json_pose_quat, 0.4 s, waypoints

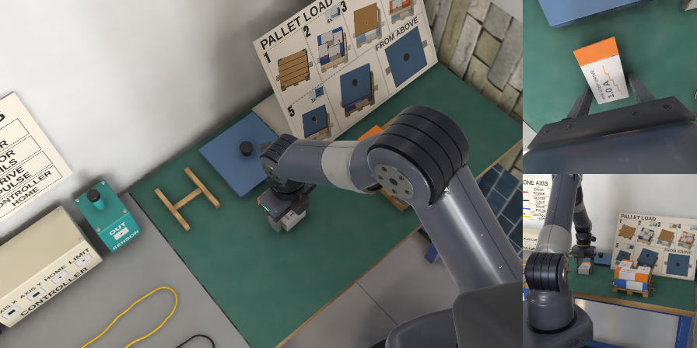R 430 309 20, 0 0 -100, 58 -82 0, 68. Camera -82 361 1108, 49 -1 -87, -14 -99 -7
{"arm": {"position": [0.430, 0.309, 0.020], "rotation": [0.002, 0.953, 0.302, -0.002], "gripper": 0.068}}

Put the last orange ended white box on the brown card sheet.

{"arm": {"position": [0.429, 0.309, 0.020], "rotation": [0.002, 0.953, 0.302, -0.001], "gripper": 0.047}}
